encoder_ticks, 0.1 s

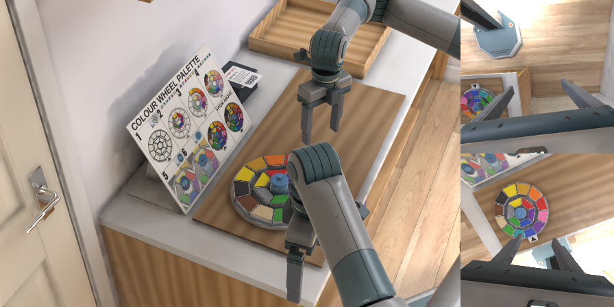R joints 95 23 -81 112 -81 98 125, 512 -43 229, 0 0 -100, -57 -82 0, 80. L joints 117 78 -85 122 -68 113 -132, 404 447 333, 0 0 -100, 0 100 0, 128. Torso joints 659. Base. Camera 236 1160 1302, 29 -67 -68, -93 -38 -3
3133,2310,1124,3321,1122,3162,3467,80,3381,2939,1077,3433,1277,3334,549,128,659,0,0,2048

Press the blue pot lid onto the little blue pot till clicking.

done
